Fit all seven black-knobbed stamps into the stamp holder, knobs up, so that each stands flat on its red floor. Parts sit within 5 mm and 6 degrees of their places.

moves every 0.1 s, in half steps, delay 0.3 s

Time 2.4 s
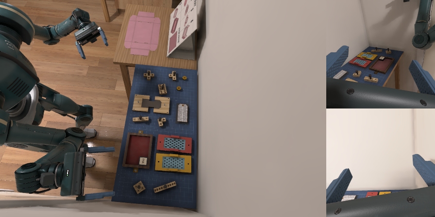C564 R471646269599507511511498401110e416702308 L432672401541506409413535464110e350712461

hold
B501501500
B502505500
B504511500
B506516500
B508521500
B510525500
B512529500
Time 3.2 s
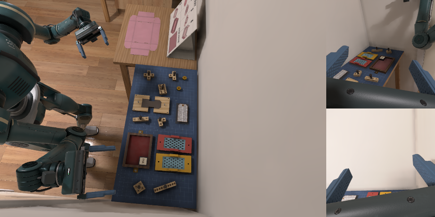C564 R472646272599507511511498401110e417702312 L433672404541506409413535464110e351712465

B513532500
B514534500
B515536500
B515537500
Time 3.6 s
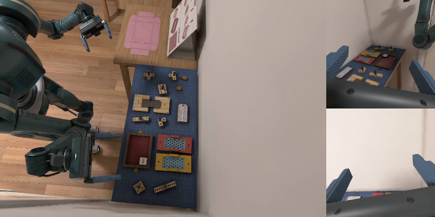C564 R476646284599507511511498401110e421702324 L437672416541506409413535464110e355712477

B515538500
B515537500
B515535500
B514534500
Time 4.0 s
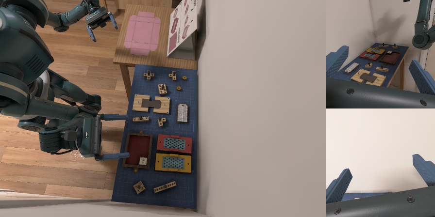C564 R481646300599507511511498401110e426702340 L442672432541506409413534464110e360712493

B512531499
B511528499
B510524500
B508520500
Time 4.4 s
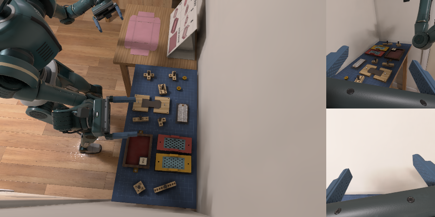C564 R486646315599507511511498401110e430702355 L447672447541506409413534464110e364712508

B506514500
B504509500
hold
hold
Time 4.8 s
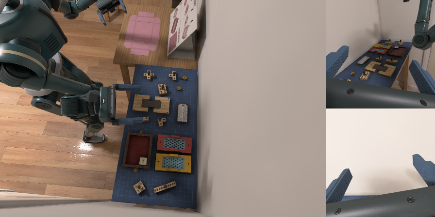C564 R488646325599507511511498401110e433702364 L450672457540506409413534464110e367712517

hold
hold
hold
R496496503495502493487
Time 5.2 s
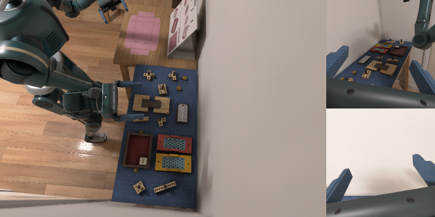C564 R489646326599507511511498401110e434702365 L450672458540506409413535464110e368712518

R492490501487504484474
R490486502483508478500
R488484502480508475471
R487484506478508473500
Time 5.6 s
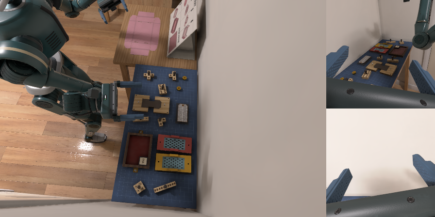C564 R488645327599504510510495401105e432703366 L450672458540506409413534464110e368712518

R487486506477508471477
R489486508477508471500
R489488506477508471482e451534510
R489488508477508471500e447536500
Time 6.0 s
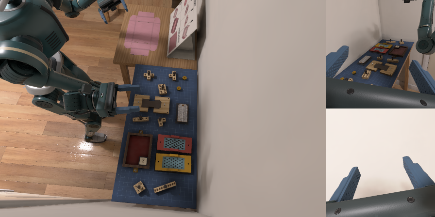C564 R486642327599487505502479402069e425709371 L450672458540506409413534464110e368712518

R487490508477508471500e442538491
R487490510477508471500e438538479
R487490508477508471500e442534477
R485490508477508471500
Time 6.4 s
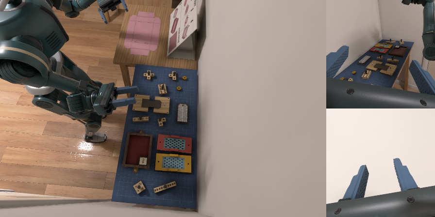C564 R484640329594467503490463407046e414716372 L450672458540506409413535464110e368712518

R485492510477508471500
R488492512477508469500
R489492510477508471500
R489494510477506471500
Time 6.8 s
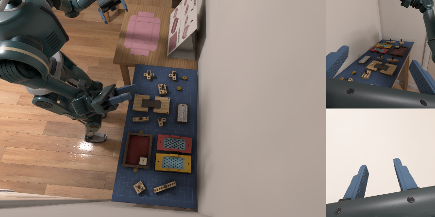C564 R481638330586449504476452416046e403722367 L450672459540506409413534464110e368712518

R485496510477506471500
R485496510477508471500
R486496512477508471500
R486494512477506469500
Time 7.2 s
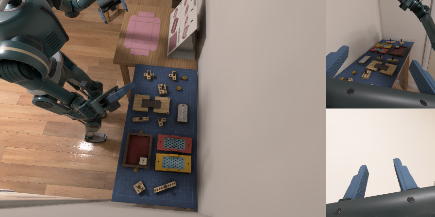C564 R479636332572431511459445427046e397724361 L450672458540506409413535464110e368712518

R485494510477506469500
R486496512475508471500
R486498514477508471500
R488498514477506471500
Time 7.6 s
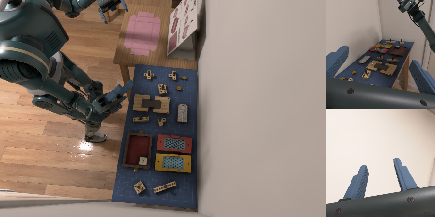C564 R477635334558421519445445437046e401722366 L450672459540506409413534464110e368712518

R488498512477506471500
R488502512477506471500
R488504514477506469500
R490504516475506471500
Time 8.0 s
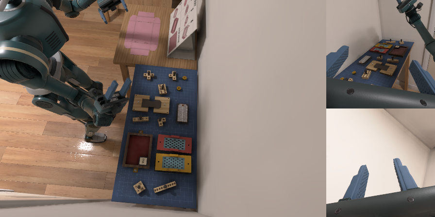C564 R474634337542414530431448450046e407720367 L450672459540506409413534464110e368712518

R490504514475506471500
R488506514477504471500
R488508514477504471500
R490510514475506471500
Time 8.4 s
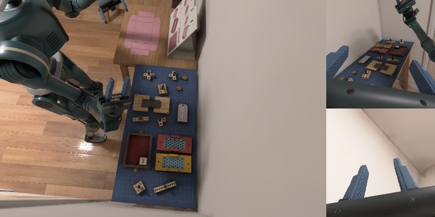C564 R472635340525414544418457462046e413718364 L450672459540506409413534464110e368712518

R492512513475506471500
R492512513477504471500
R492512515477504471500
R492512515475504471500
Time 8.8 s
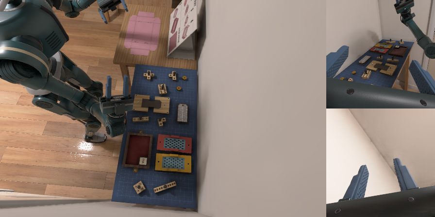C564 R469636342509419558409470471046e418715359 L450672459540506409413534464110e368712518

R492512515476504473500
R492514515475506471500
R492516515475506471500e513488466
R494516515475504471500e505490455
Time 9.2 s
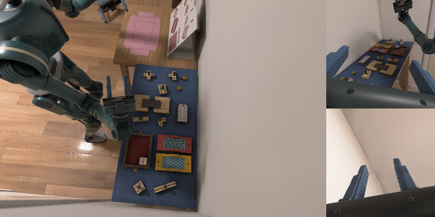C564 R468638345495429571404485478046e423712354 L450672459540506409413534464110e368712518

R496518513475504471500e502490447
R496518513475504471500e500488447
R498520514476504473500e498486450
R498520514475504471500e498484450
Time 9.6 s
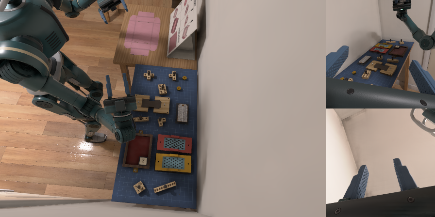C564 R466641349484445582402503483046e425709345 L450672459540506409413534464110e368712518

R498520512475504471500e499484452
R498520512475504471500e497484452
R498520512476504473500e495482454
R500522512476504473500e495480454
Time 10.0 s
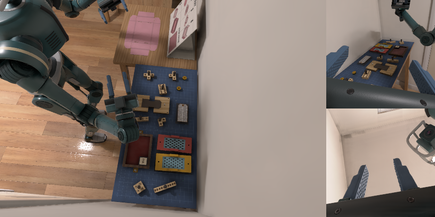C564 R465645352477465591403520483046e424706334 L450672459540506409413535464110e367712518

R500522512475504471500e495480456
R500522512475504471500e493480457
R500524512476504473500e491478457
R502526510476502473500e490478459
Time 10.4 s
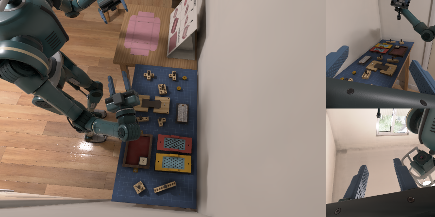C564 R465649354475487596409536481046e423702325 L450672459540506409413535464110e368712518

R504526510475504471500e490476459
R504526512475504471500e488476461
R504526512474504474500e488476461
R504526510474504474500e486474462
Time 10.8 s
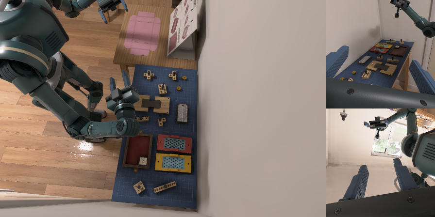C564 R465654357476509597417550475046e421697316 L450672459540506409413535464110e368712518

R505526509476504473500e486474464
R505528509476502473500e484472464
R505528509474502474500e484472464
R507526509473504472500e485470466
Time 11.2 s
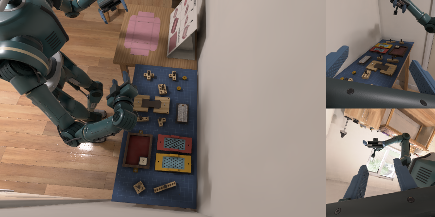C564 R465660360483532593428560466046e418692308 L450672459540506409413534464110e368712518

R509528509476504473500e483472468
R509528507476504473500e483472470
R511528506474504474500e489478479
R511528508474502474500e494488489
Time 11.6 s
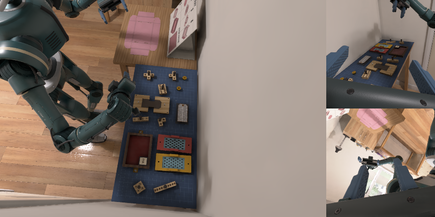C564 R466666362493551586440566455046e415686301 L450672459540506409413534464110e368712518

R512528510474502474500
R511530508474504474500
R509530509474504474500
R509530509474502474500
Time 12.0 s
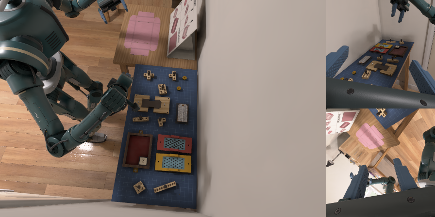C564 R468672364506567574452567444046e413683298 L450672459540506409413535464110e368712518

R511528508474502474500
R513528506474504474500
R513528506474504474500
R511528506474502474500
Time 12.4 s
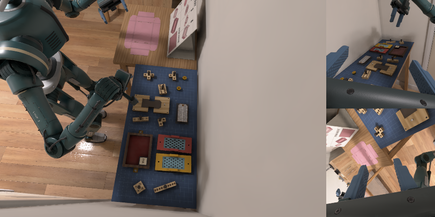C564 R470679366521577560463563432046e413682297 L450672459540506409413534464110e368712518

R511528506474502474500
R511528506474504474500
R513530506472504474500
R513530506472504476500
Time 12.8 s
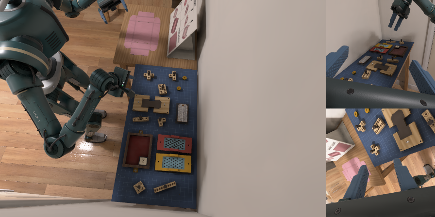C564 R473686368540582541474553419046e412682297 L450672459540506409413534464110e368712518

R513530506472502476500
R513528508474502474500
R511524508476504475500
R507514507483502484500
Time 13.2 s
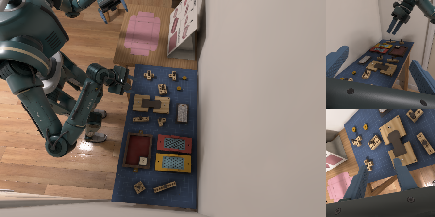C564 R475692370554580525480542411046e414684299 L450672459540506409413534464110e368712518

R502504502
hold
hold
R507512503488502490500
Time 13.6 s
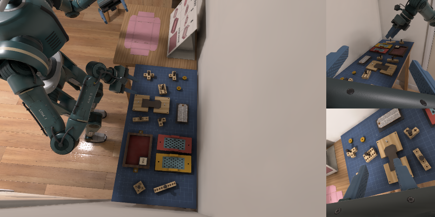C564 R477696371565575513484531406046e415686301 L450672459540506409413534464110e368712518

R513524506477504481500
R516530510472504476500
R518528509472504476500
R516530510474504476500
